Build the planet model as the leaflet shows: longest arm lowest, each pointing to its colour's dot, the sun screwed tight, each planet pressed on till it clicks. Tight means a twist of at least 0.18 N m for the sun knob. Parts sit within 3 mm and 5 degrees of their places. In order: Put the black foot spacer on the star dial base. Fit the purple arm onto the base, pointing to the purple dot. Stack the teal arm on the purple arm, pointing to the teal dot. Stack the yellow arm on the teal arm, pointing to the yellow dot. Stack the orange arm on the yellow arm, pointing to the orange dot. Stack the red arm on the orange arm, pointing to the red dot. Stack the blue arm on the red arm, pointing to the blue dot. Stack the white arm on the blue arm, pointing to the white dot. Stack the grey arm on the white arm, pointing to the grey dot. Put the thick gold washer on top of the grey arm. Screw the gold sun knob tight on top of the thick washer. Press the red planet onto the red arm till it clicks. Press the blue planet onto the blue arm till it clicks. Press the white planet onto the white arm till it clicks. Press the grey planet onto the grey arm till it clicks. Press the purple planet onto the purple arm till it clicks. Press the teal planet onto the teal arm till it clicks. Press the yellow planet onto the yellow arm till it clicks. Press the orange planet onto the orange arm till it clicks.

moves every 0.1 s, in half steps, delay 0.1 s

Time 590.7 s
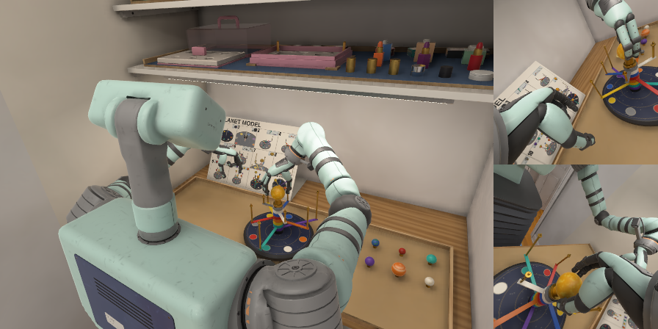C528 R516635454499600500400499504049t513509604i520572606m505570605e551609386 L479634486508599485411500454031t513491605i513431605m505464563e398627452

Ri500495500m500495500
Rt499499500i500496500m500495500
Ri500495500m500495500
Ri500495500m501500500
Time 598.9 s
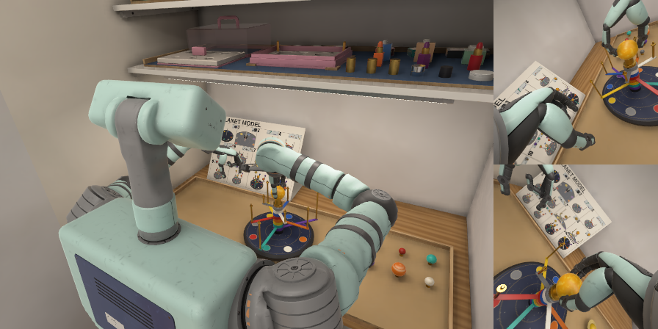C528 R517634454500600500535500594037t512514604i520563605m505564605e562602380 L479634486508599485411500454031t513491605i513431605m505464563e398627452

hold
Rt506516497m500490497
Rt503507499i499496499m500495499
Rt500499500i500501500m500501500
Rt500499500
Rt500498500i500502500m500501500
Rt500498500i500502500m500502500
R503498496t500496500i500504500m500503500
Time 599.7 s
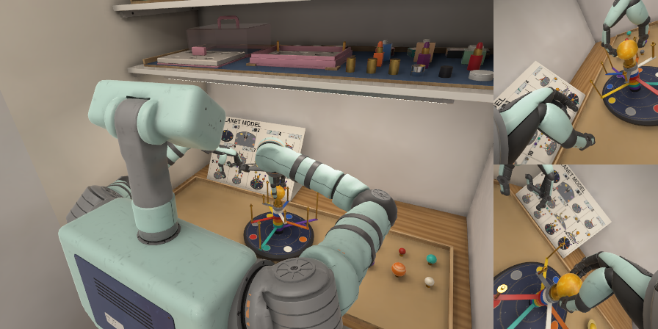C528 R516634454500600500535500594040t512512604i520565605m505566605e562602380 L479634486508599485411500454031t513491605i513431605m505464563e398627452

Rt501492500i500510500m500510500
Ri500508500m500508500
Rm500505500
Rt500498500
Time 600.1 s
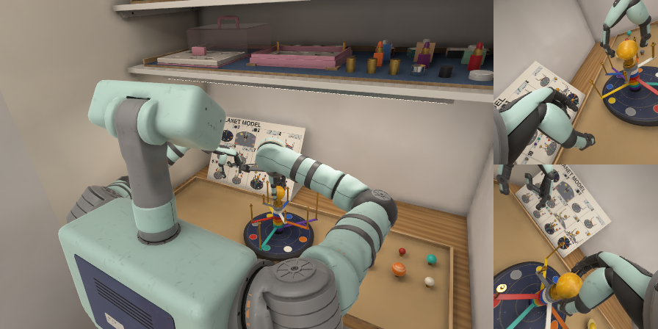C528 R517635454500600500536500593055t512506605i520573605m506574605e562602380 L479634486508599485411500454031t513491605i513431605m505464563e398627452

hold
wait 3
R501488497
R501476497
R515466489500498500500
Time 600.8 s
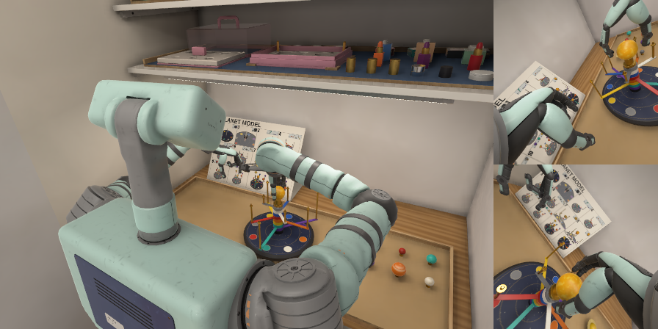C528 R517634454500600500536500593058t512504605i520574605m506575605e562602380 L479634486508599485411500454031t513491605i513431605m505464563e398627452

R538458479502496499500
R559468470
R575486465
R571498467
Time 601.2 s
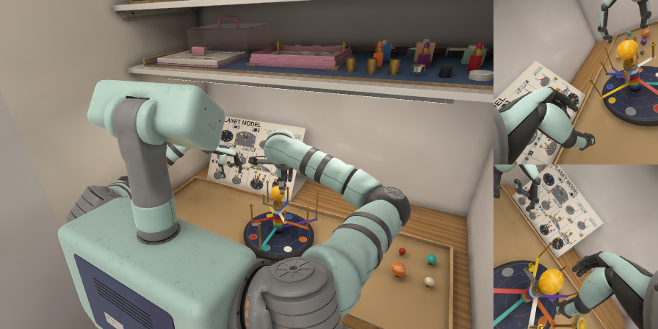C528 R524627451501600501534499594058t512504605i520574605m506575605e568598375 L479634486508599485411500454031t513491605i513431605m505464563e398627452

R559504474
R542506481
R525504488
R512500493
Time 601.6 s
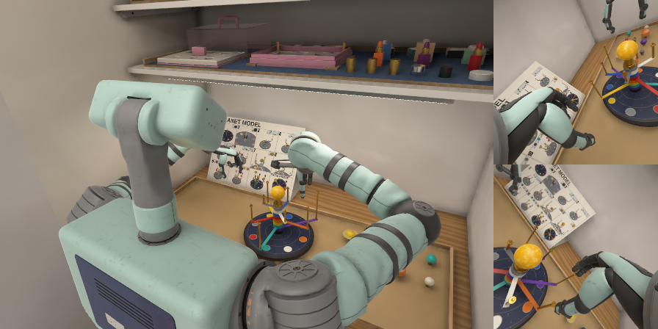C528 R538628445500600501534499594058t512504605i520574605m506575605e575600366 L479634486508599485411500454031t513491605i513431605m505464563e398627452

R504498495
hold
R501498497
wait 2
R501496497500498500500
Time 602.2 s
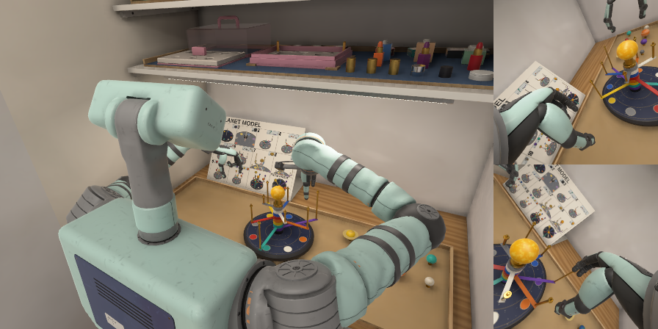C528 R539628445501600501534499594058t512504605i520574605m506575605e576600365 L479634486508599485411500454031t513491605i513431605m505464563e398627452

R508496502501496502500e498518501
R525494511504494503500e498536497
R555494520506492503500e499554489
R590502521509490504500e498572480
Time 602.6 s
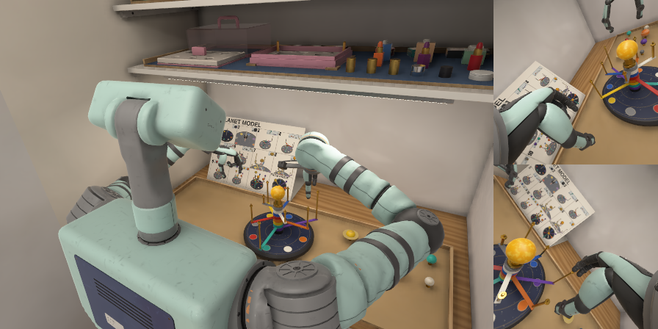C528 R542628446500600502531499595058t512504605i520574605m506575605e576604364 L479634486508599485411500454031t513491605i513431605m505464563e398627452

R628522511510492501500e496590468
R662548490507496501500e491598459
R682578460503500498500e486600450
R682606433497504495500e483596445
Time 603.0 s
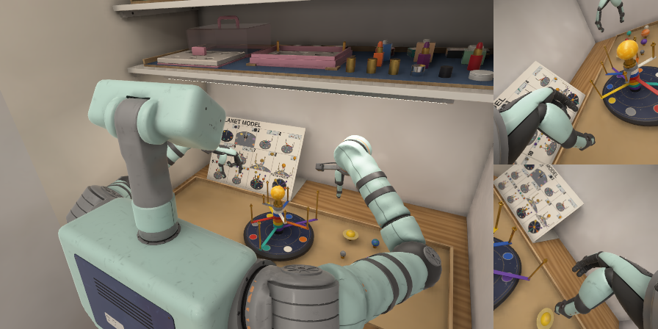C528 R568633449496600507525494597058t512504605i520574605m506574605e576622357 L479634486508599485411500454031t513491605i513431605m505464563e398627452

R663618411494506494500e480582447
R628612405493508495500e480564452
R586586420491506496500e484542463
R543548451e490522483
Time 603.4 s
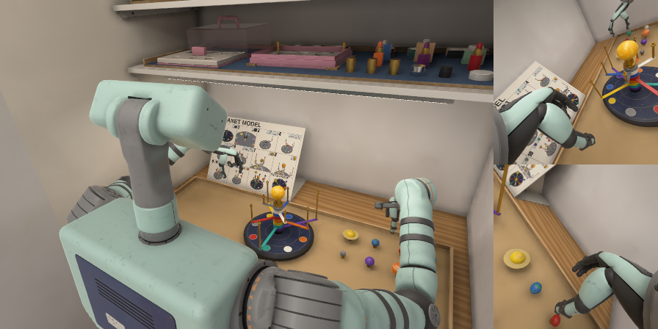C528 R604657432498600504528497596058t512504605i520574605m506574605e572640345 L479634486508599485411500454031t513491605i513431605m505464563e398627452

R513516482498502497500
hold
hold
R499496498499500498500
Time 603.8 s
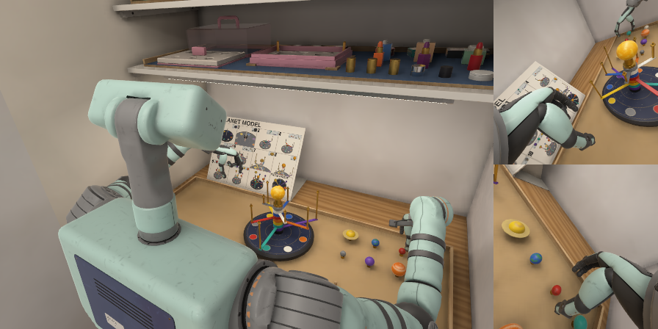C528 R610664426499600501530499595058t512504605i520574605m506574605e570643342 L479634486508599485411500454031t513491605i513431605m505464563e398627452

R499498498t500504500i500496500m500496500
R497502499t500510500i500490500m500490500
R497512499t500512500i500488500m500488500
R497526499t500501500i500499500m500499500
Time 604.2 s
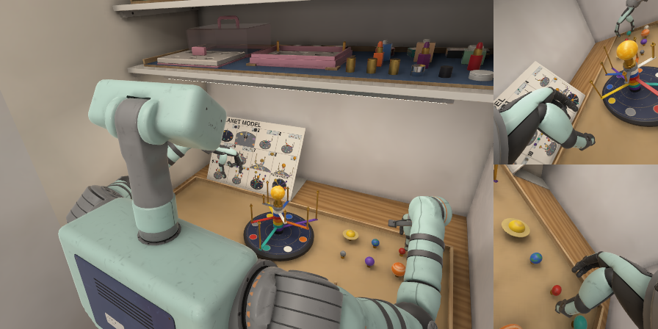C528 R610665426500600501530499595051t513507605i520571605m506571606e570643342 L479634486508599485411500454031t513491605i513431605m505464563e398627452

R498532501t501507499i500497500m500497499
R497530499t500501500i500497500m500497500
R499526498t500504500
R499516498i500499500m500499500
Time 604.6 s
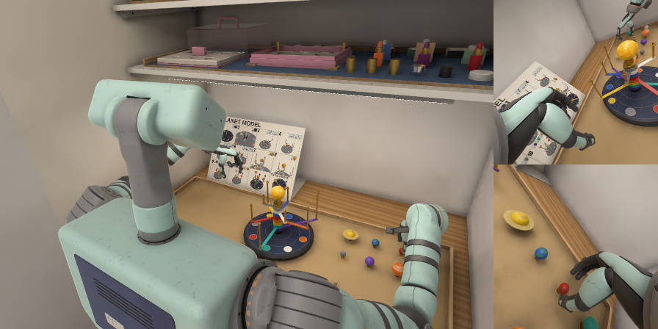C528 R609672426500600500530500595037t513514604i520564605m506565605e569645342 L479634486508599485411500454031t513491605i513431605m505464563e398627452

R499508498t500510499i500496500m500496499
Rt500502500i500499500m500499500
Ri500499500
Ri500501500
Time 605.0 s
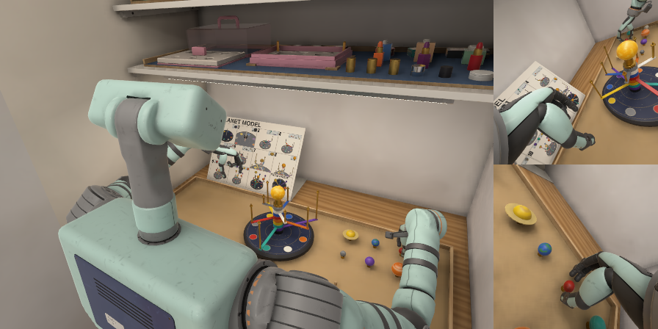C528 R610675427500600501530499595028t513520604i520560605m505561605e568646342 L479634486508599485411500454031t513491605i513431605m505464563e398627452

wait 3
R497496499
hold
hold
R498498497t500501500i500499500m500499500
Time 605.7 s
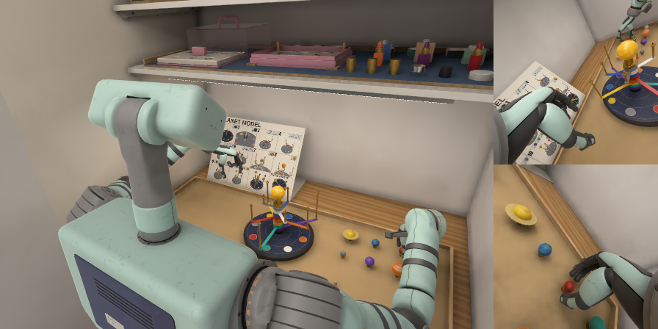C528 R609674427500600501530499595031t513517604i520561605m505561605e568646342 L479634486508599485411500454031t513491605i513431605m505464563e398627452

R498500497t500505500i500495500m500495500
hold
Rt500505500i500495500m500495500
R499498498t500504500i500495500m500495500
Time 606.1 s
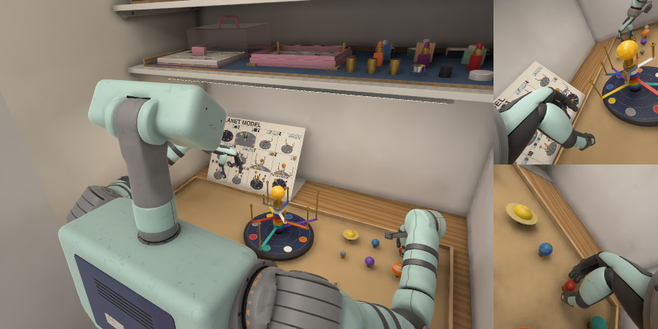C528 R609675426500600501530499595023t513521604i520557605m505557605e568646342 L479634486508599485411500454031t513491605i513431605m505464563e398627452

Rt500504500i500495500m500495500
Rt500504500i500495500m500495500
Rt500504500i500494500m500494500
Rt500499500i500494500m500499500
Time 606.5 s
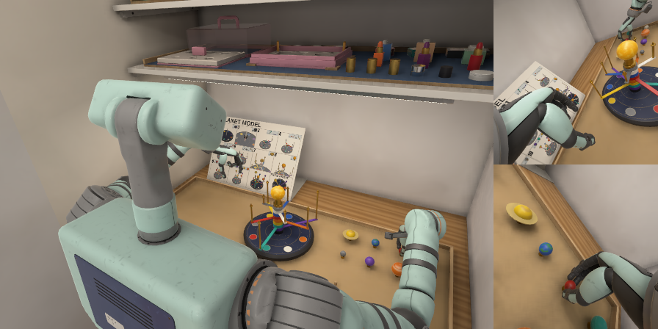C528 R609675427500600501530499595015t513525605i520552606m506553606e568646342 L479634486508599485411500454031t513491605i513431605m505464563e398627452

Rt500502499i500499499m500498499
Rt501510497i499496498m500495497
Rt502519494i498494497m499492496
Rt501517495
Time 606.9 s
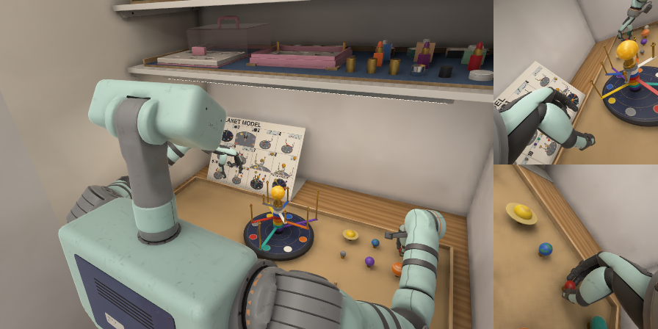C528 R609675427500600501530499595012t513525604i520550605m506551605e568646342 L479634486508599485411500454031t513491605i513431605m505464563e398627452

Ri499493498
R499494498m500492497
R499484498
R496468497t501514495
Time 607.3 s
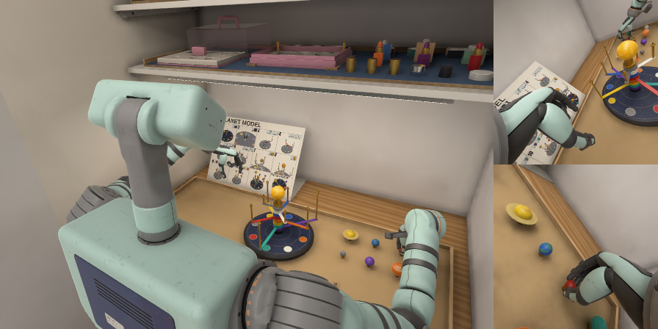C528 R609674426500600500530500595011t513527604i520550605m505551605e568646342 L479634486508599485411500454031t513491605i513431605m505464563e398627452

R490444499
R479422500500498500500
R461420499500496500500t501515495i498492497
R444430499498494501500t501517494i498491497m499491496
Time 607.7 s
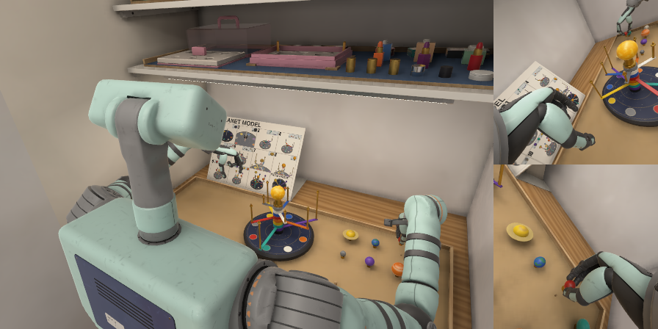C528 R606662427500600501529499596010t513527604i521550605m505551605e570644342 L479634486508599485411500454031t513491605i513431605m505464563e398627452

R434438500499492503500t502519493i498490496m499490495
R428444502501492502500t502520492m499489495
R422450500499492503500t502521492i498489496
R419456499499492503500e495498519
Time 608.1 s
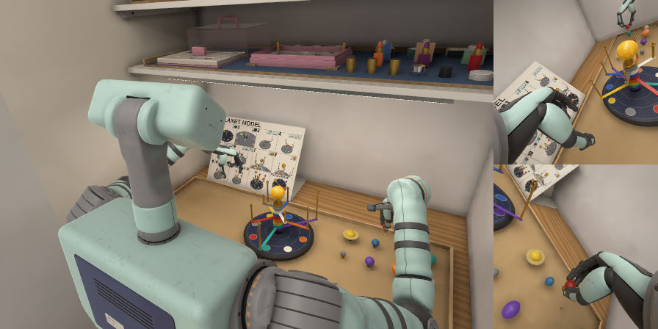C528 R591649427500600501524499597009t513528604i521549605m504551605e571643343 L479634486508599485411500454031t513491605i513431605m505464563e398627452

R418460500498492501500e493498520
R418460500498492501500e497494520
R416462501499492503500
R415466499499492503500
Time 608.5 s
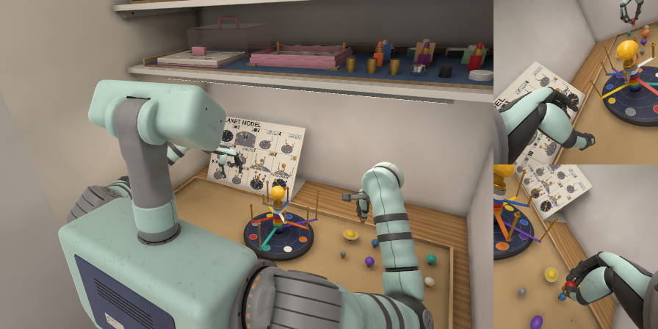C528 R573640427500600500518500598008t513528604i521548605m504551605e570642346 L479634486508599485411500454031t513491605i513431605m505464563e398627452

R414468498499492503500
R413470496499492503500
R414472493501492502500e495484528
R411474492501492502500e494484531
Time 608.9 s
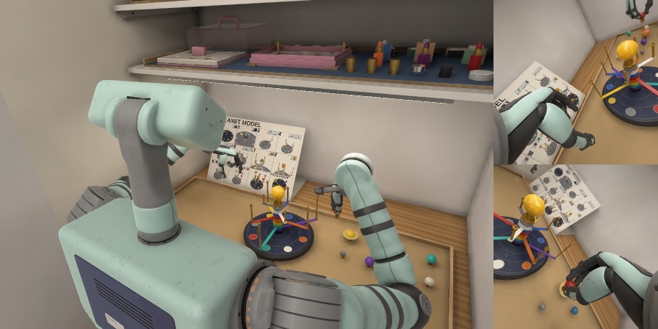C528 R555634427500600500513500599008t513529604i521548605m504551605e570638350 L479634486508599485411500454031t513491605i513431605m505464563e398627452

R408476496499492503500e494478535
R410480500498492501500e491474542
R409484505498492501500e482478546
R410488511499494503500e473482550
